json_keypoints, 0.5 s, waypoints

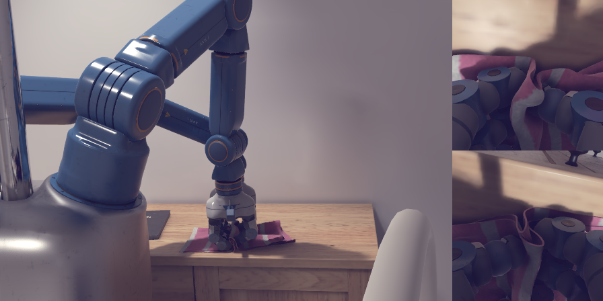R 384 -282 19, 7 -1 -100, -13 99 -2, 3, tips 0 -13 107, 15 13 111, -15 13 111. L 465 -273 17, 4 -1 -100, 13 -99 2, 0, tips 0 10 110, 15 -9 113, -15 -8 112. Camera -969 -538 496, 96 19 -19, 18 -98 -5
{"right": {"points": [375.5, -280.1, 138.2, 385.9, -293.3, 18.9, 382.8, -270.3, 18.3], "thumb": [0.0, -12.5, 107.3], "index": [15.2, 13.3, 111.2], "middle": [-15.4, 13.1, 110.9]}, "left": {"points": [460.4, -271.0, 137.3, 466.0, -282.4, 17.6, 463.3, -262.6, 17.2], "thumb": [0.0, 9.7, 110.0], "index": [14.6, -9.3, 112.8], "middle": [-15.2, -8.3, 112.2]}}

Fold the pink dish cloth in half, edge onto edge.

{"right": {"points": [376.5, -280.5, 138.2, 388.0, -301.9, 19.0, 382.7, -262.5, 18.0], "thumb": [0.0, -22.4, 115.3], "index": [15.2, 20.5, 117.0], "middle": [-15.4, 20.7, 116.7]}, "left": {"points": [460.7, -270.3, 132.1, 465.8, -281.4, 12.3, 463.2, -261.6, 12.0], "thumb": [0.0, 0.9, 103.1], "index": [14.9, -1.0, 107.8], "middle": [-15.1, -1.1, 107.4]}}
